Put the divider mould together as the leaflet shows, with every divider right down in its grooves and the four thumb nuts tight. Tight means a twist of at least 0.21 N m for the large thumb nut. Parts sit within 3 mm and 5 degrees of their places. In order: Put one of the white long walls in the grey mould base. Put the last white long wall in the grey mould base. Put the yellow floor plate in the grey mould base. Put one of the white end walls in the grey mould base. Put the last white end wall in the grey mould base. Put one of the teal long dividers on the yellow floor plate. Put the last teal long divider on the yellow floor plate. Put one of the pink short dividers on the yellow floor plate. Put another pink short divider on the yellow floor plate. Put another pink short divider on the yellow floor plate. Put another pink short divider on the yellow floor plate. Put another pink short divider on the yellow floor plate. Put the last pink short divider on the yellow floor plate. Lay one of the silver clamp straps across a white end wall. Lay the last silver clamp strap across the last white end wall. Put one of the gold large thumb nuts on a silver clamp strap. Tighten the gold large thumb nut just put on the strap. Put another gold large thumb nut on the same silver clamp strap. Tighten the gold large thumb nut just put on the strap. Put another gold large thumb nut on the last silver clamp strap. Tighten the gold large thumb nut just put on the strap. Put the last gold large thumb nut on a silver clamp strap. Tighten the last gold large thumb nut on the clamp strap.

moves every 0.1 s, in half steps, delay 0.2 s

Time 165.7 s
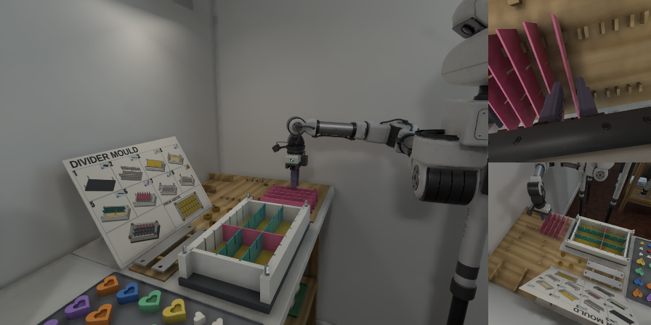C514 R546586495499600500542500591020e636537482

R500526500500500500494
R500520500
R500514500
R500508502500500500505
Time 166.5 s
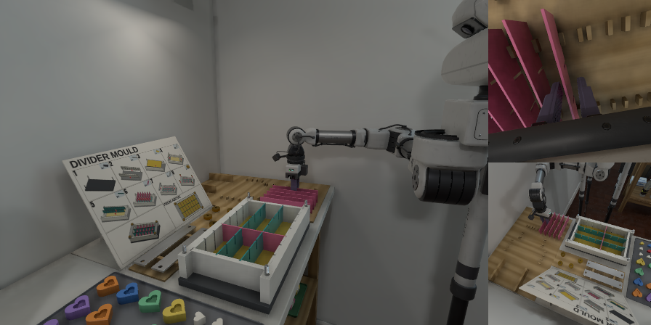C514 R547594496500600500542501591023e636540482

hold
hold
hold
hold
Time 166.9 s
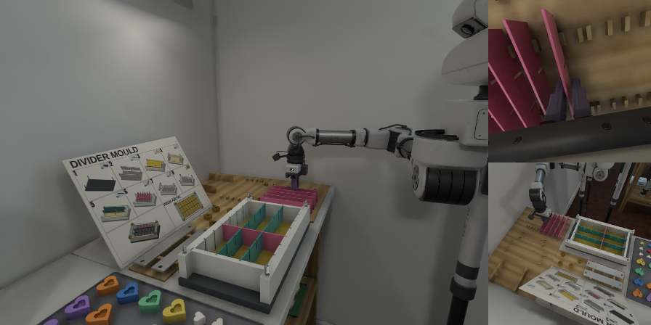C514 R547594496500600499542501591003e636540482

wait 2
R498488500
R498476500
R498460499
R498450499
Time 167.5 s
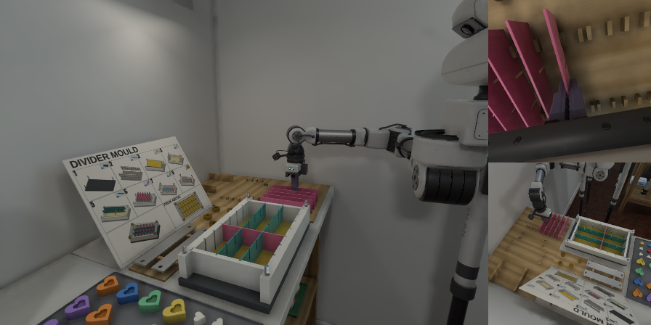C514 R546591496499600500542501591002e636538482

R498442499
R498440499
R500442498
R500444498
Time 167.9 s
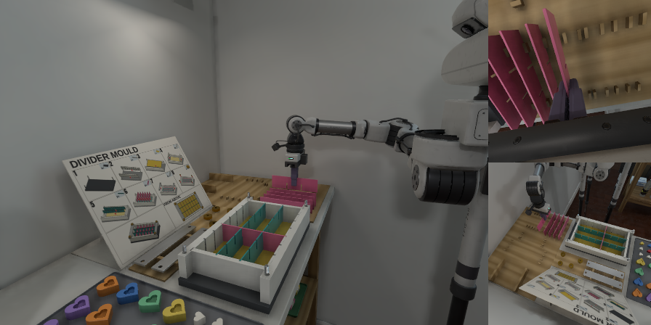C514 R546580496500600500542500591002e635533481

R498450490
R493458479e491484498
R483474459
R472488439
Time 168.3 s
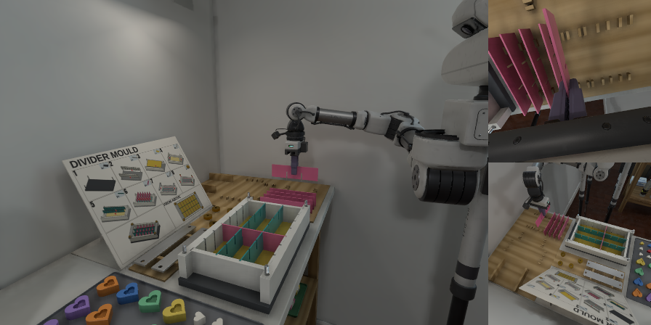C514 R545569493499600500542501591002e634528481

R463496425
R459500420
R458498416
R460496413
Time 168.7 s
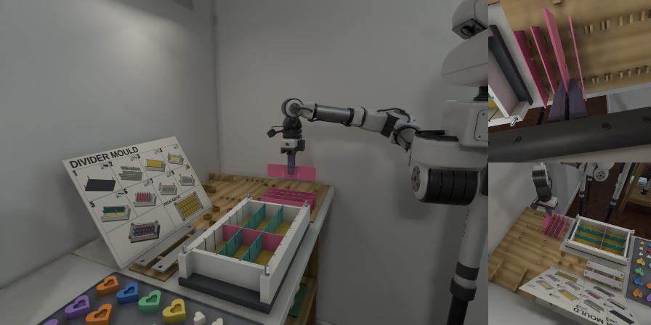C514 R539568479500600500542500591002e628525481

R460498415
R461502419
R461502419
R463500417
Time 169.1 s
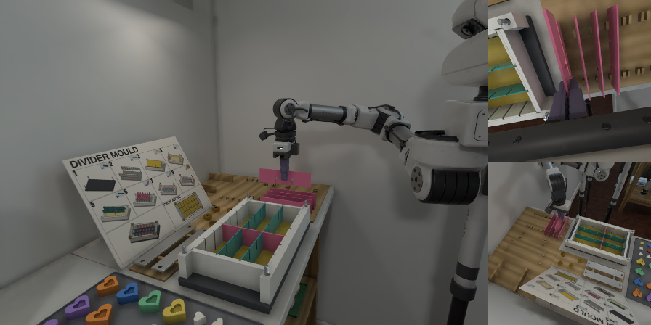C514 R529568460500600500542500591002e618522482

R460498415
R460500413e431488495
R457500412
R459500411
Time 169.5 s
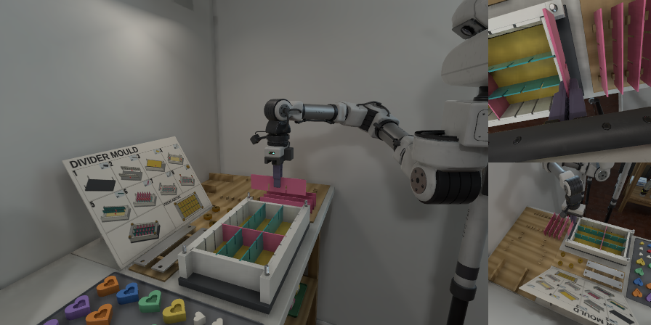C514 R522568444500600500542500591002e605518480

R461500419
R463498425
R467500434
R473502441
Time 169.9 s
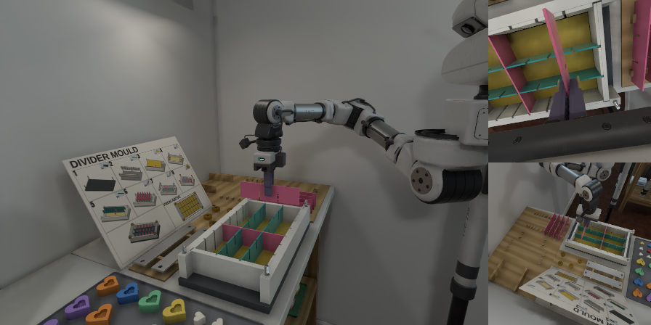C514 R513568426500600500542500591002e590515477

R476504452
R478504462
R485508475
R492514484
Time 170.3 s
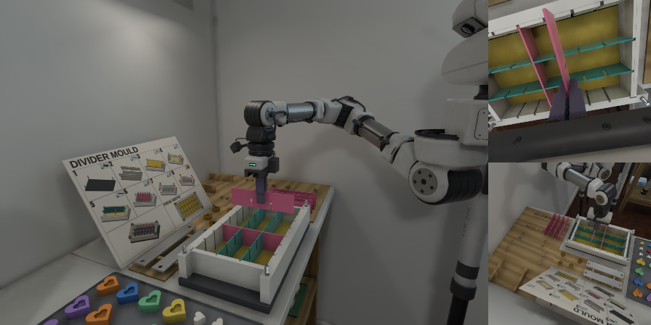C514 R509568417500600500542500591002e580513473

R496520491
R497522497
R500520498
R500516500
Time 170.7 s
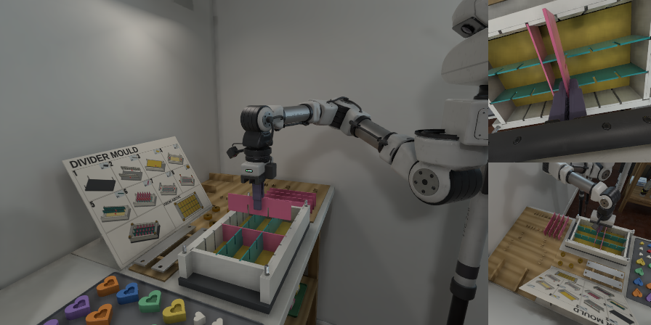C514 R508572415500600500542500591002e578515472

R500510500
hold
hold
hold
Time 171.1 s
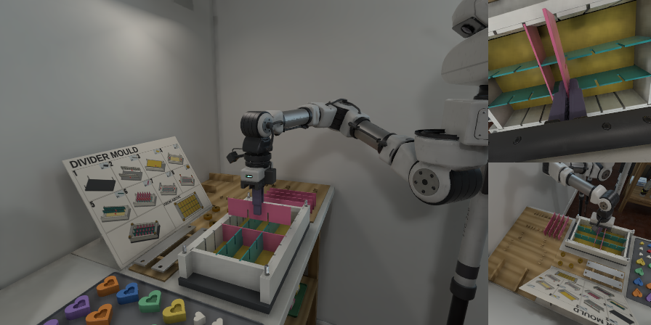C514 R508574415500600500542501591002e577516473

R500506502
R501510504502500500500
R502512501
R502508500
R500508500
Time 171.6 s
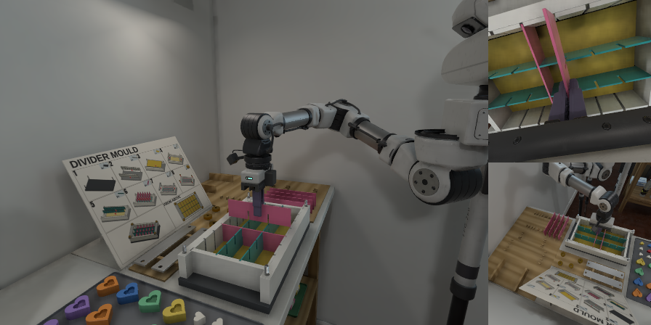C514 R508576415500600500542500591002e577516473

R500508500
R500506500
R500504500
R500502500
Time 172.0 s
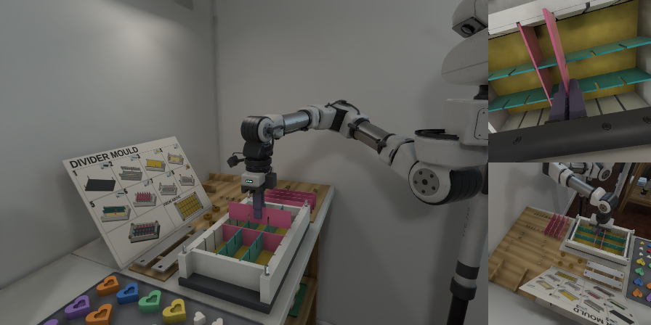C514 R508578415500600500542500591002e577517473

hold
hold
R500508500
R500518500
R498524500
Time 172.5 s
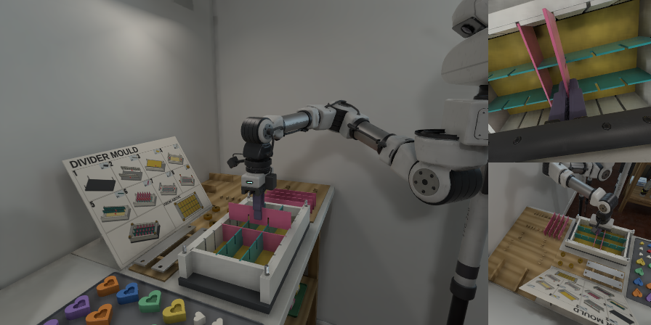C514 R508578415500600500542500591002e577517473

R499522502
R500516502
R500510500e499514504
R500506500
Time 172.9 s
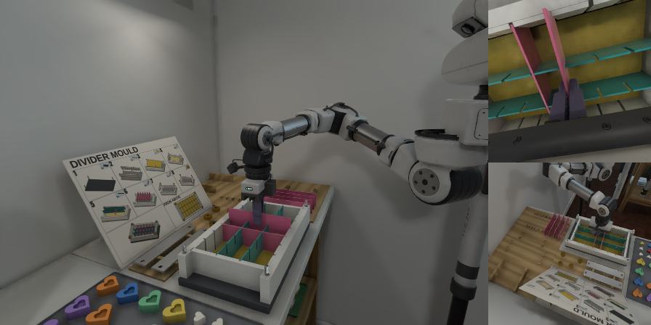C514 R508583415500600500542500591002e577519473

R500504500
R500504500
R500506500
hold
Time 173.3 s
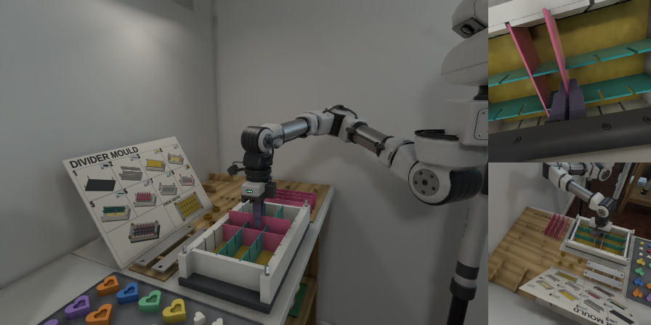C514 R508584415500600500542500591002e576520474

hold
hold
R500508500
R500516500
R500520500
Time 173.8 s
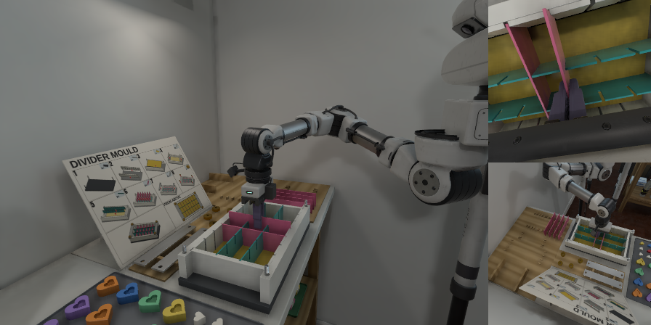C514 R508584415500600500542500591002e576521474

R500518500
R500516500
R500514500
R500510500
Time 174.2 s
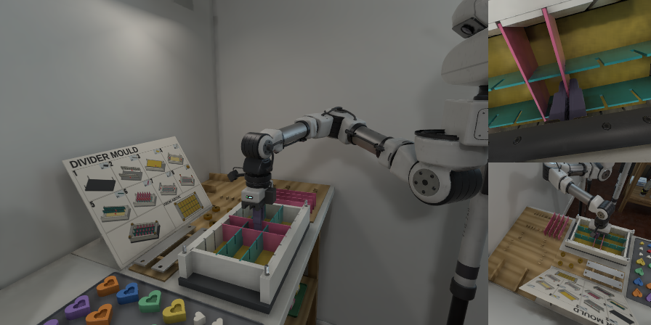C514 R508589415500600500542500591002e576523474

hold
hold
R500506500500498500518
R500504500
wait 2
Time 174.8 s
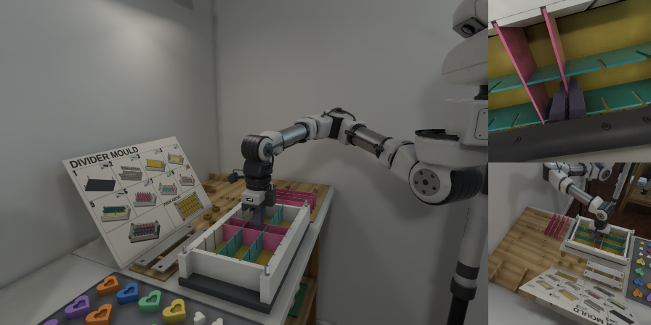C514 R508589415500600500541500591002e575523474

hold
hold
R502486500
R501470498
